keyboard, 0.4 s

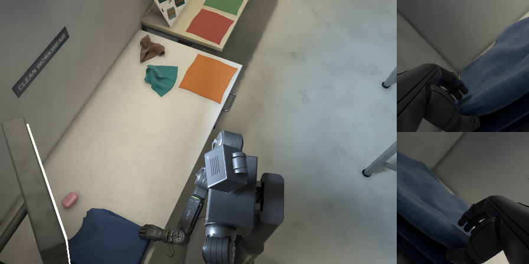R -201 1772 410, -50 85 12, -83 -52 20, 37, tips 12 14 104, 18 64 105, 3 63 105, -11 63 102, -24 64 92. L -280 1771 226, -49 85 19, 79 52 -31, 37, tips 13 -14 105, 18 -64 106, 3 -63 105, -11 -64 103, -23 -65 92. Base. Camera 2641, 3 87 49, 100 -3 0

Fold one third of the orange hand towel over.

R> a1 x1 L> a1 x1 B -3 1 0.0
